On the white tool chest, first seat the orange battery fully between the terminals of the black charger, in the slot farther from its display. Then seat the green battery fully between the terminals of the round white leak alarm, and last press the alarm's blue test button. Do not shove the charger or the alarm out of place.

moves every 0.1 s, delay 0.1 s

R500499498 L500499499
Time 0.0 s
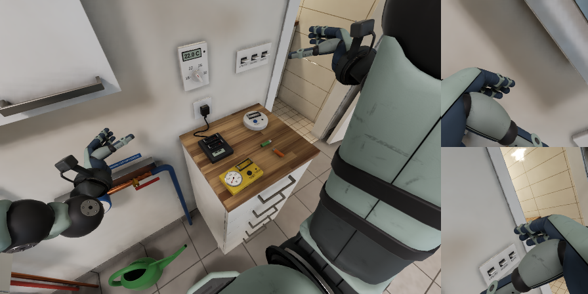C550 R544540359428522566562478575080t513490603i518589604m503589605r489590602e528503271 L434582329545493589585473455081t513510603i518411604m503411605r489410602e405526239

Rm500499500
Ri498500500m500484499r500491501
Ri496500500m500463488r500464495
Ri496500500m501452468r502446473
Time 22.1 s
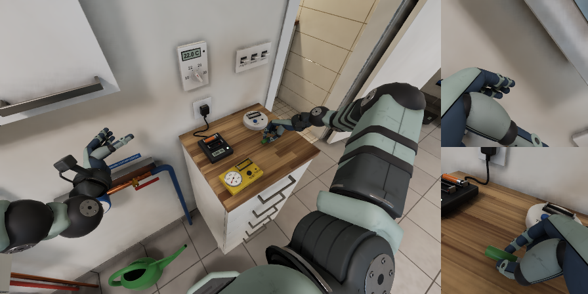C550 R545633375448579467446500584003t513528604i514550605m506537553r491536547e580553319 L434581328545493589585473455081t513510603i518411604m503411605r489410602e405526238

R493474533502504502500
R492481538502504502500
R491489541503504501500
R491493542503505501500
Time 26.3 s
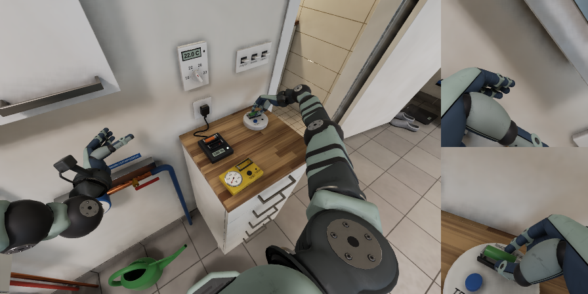C550 R537631412442578478455492589006t514526604i514551605m506538552r491537547e565586330 L434581328545493589585473455081t513510603i518411604m503411605r489410602e405526238

Ri500501500
Ri500501500m500500502r500499502
R500498497t500499500i500502500m500498504r500499504
Rt499499500m500497505r500499504
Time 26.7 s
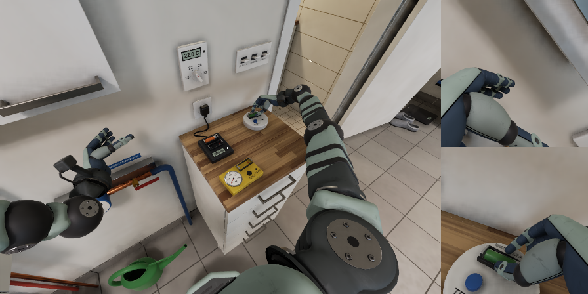C550 R537631412442578478455492589007t514526604i513553605m506538553r491536547e565586330 L434581328545493589585473455081t513510603i518411604m503411605r489410602e405526238

R499497497m500499504r500499505
R499497497t499499500r500499504
R500492496503500499500i499500500m500500502r500499504e502499499
R499484491505500499500m499500505e509491498
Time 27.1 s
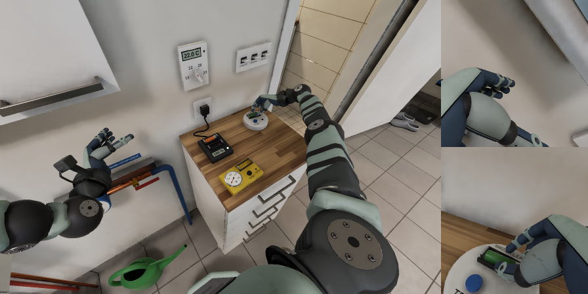C550 R537630412442578478455492589008t513525604i513554606m506536558r492535553e565585330 L434581328545493589585473455081t513510603i518411604m503411605r489410602e405526238

R499485489506500499500t500503500i500496500
R499491488506500500500t500504500i501494500
R497497488507500500500i501494500
R497498489507499500500t499503501i500495500
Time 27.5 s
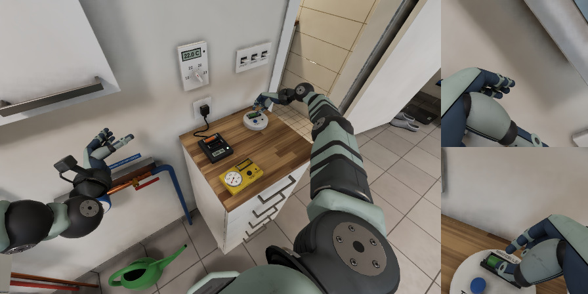C550 R537626409443581485455485588005t513526604i513552606m505536562r492534555e568581329 L434581328545493589585473455081t513510603i518411604m503411605r489410602e405526238

R495499488505498501500t499503501i500497500
R497499488505499501500t500504500
R500499486509500500500t500502500
R502500484514501500500t500502500e489463501
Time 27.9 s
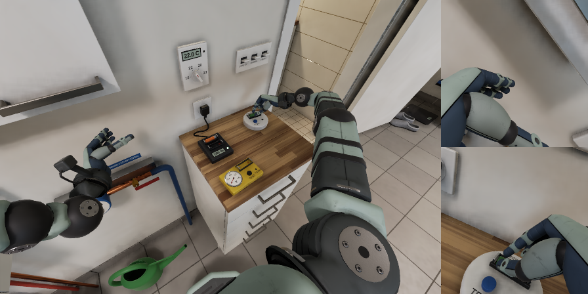C550 R536626406442581492454477586000t512530605i513547606m505536563r492534555e566574330 L434581328545493589585473455081t513510603i518411604m503411605r489410602e405526237

R502502486514502500500t500501500e496476499
R500505490510501500500e501491498
R500505494506500500500
hold
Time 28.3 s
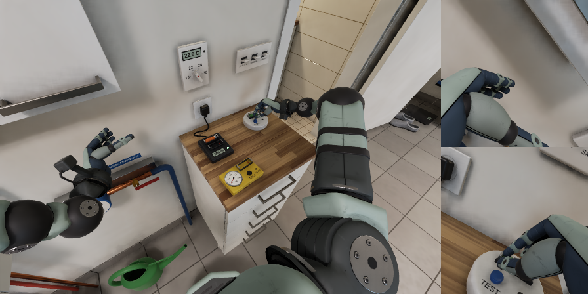C550 R536627402443581508456461581000t513532605i513547606m505536563r492534555e564562330 L434581328545493589585473455081t513510603i518411604m503411605r489410602e405526238

hold
hold
R500498498
hold
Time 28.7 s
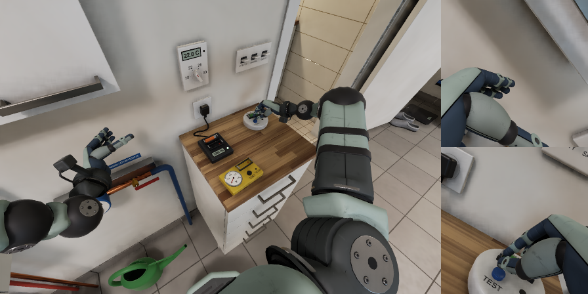C550 R536627401442581510456459580000t513532605i513547606m505536563r492534555e564563330 L434581328545493589585473455081t513510603i518411604m503411605r489410602e405526237

hold
R500499499
hold
R500499499
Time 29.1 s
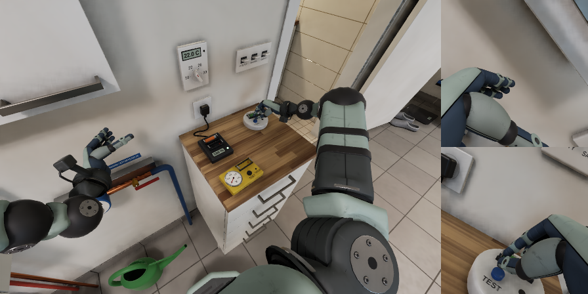C550 R537627401442581510456459580000t513532605i513547606m505536563r492534555e564563330 L434581328545493589585473455081t513510603i518411604m503411605r489410602e405526237

hold
hold
hold
R499500498
R499502498
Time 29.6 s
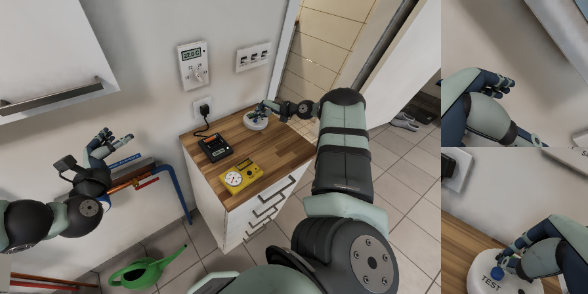C550 R537627402442581510456459580000t513532605i513547606m505536563r492534555e564563330 L434581328545493589585473455081t513510603i518411604m503411605r489410602e405526237

R499503498
R500503499
R500503499
R500502498
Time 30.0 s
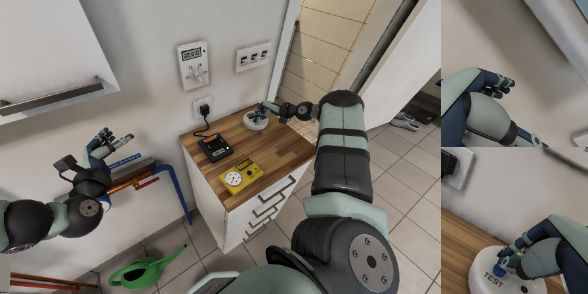C550 R537629402442581510456459580000t513532605i513547606m505536563r492534555e565564330 L434581328545493589585473455081t513510603i518411604m503411605r489410602e405526237

R499502498
R499503498
R500504498
R500504498
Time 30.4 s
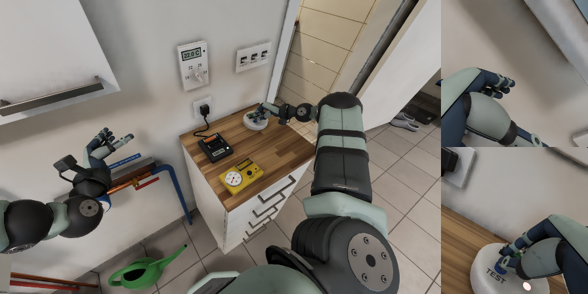C550 R537631402442581510456459580000t513533604i513547606m505536563r492534555e565566330 L434581328545493589585473455081t513510603i518411604m503411605r489410602e405526238

R499504499
R499505499
R500499499t498496501
Rt497494501
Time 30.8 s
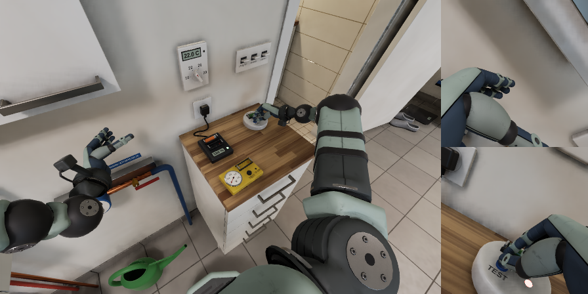C550 R537632402442581510456459580000t515536603i513547606m505536563r492534555e565567331 L434581329545493589585473455081t513510603i518411604m503411605r489410602e405526238

Rt497494501
Rt497494501
R500499498
hold
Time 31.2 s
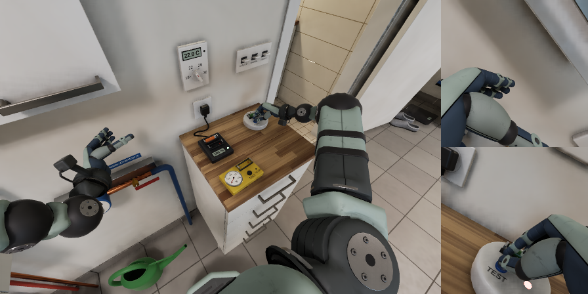C550 R537631402442581510456459580000t513534604i513547606m505536563r492534555e565566330 L434581328545493589585473455081t513510603i518411604m503411605r489410602e405526238

R500496498t497494502
R500485496
R499473493501500500500t497492501i500502500
R499463488502501500500t499493500i499506500
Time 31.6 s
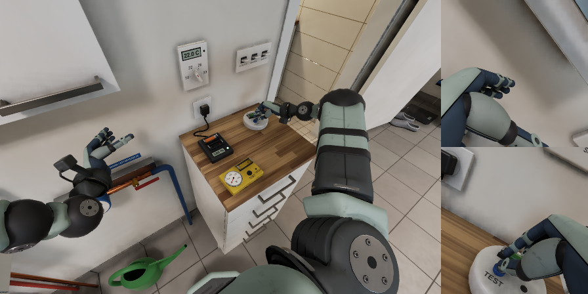C550 R537627401443581510456459580000t511529605i513547606m505536563r492534555e565564330 L434581328545493589585473455081t513510603i518411604m503411605r489410602e405526237

R500459483503501500500t501494499i499509500e503457486
R500460478501500500500t502493499i499511500e509457480
R501463474499499500500t502491500i500512500e506461479
R501465471498499500500t501489500i500512500e504463477
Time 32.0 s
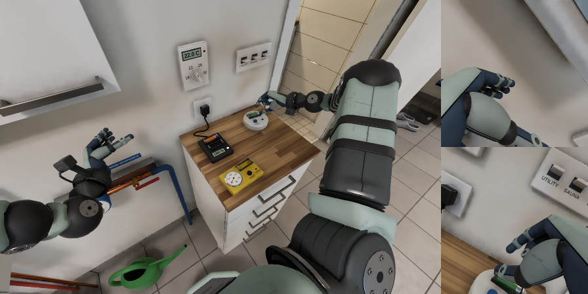C550 R537611394443581512457458580012t512521605i513556606m505536563r492534555e566545324 L434581328545493589585473455081t513510603i518411604m503411605r489410602e405526238

R500468469498499500500t501489500i500512500e500466477
R500472468t500488500i499512500e496470479
R500477470t500488500i500512500
R500483474t500488500i500512500
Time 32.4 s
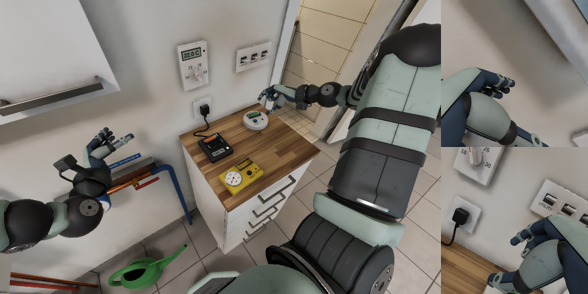C550 R537598381443581510456459580033t512508605i512571606m505536563r492534555e565530314 L434581328545493589585473455081t513510603i518411604m503411605r489410602e405526238

R500489480t500488499i500511499
R500495489t500489499i500510499
Rt500491498i500508498
hold
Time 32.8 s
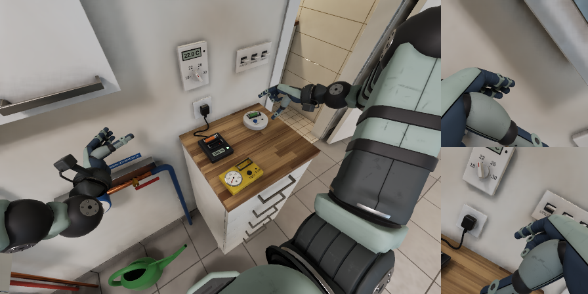C550 R537594374443581510456459580054t512494604i512585605m505536563r492534555e564523309 L434581329545493589585473455081t513510603i518411604m503411605r489410602e405526238

R500499499
hold
Rt500499500
hold
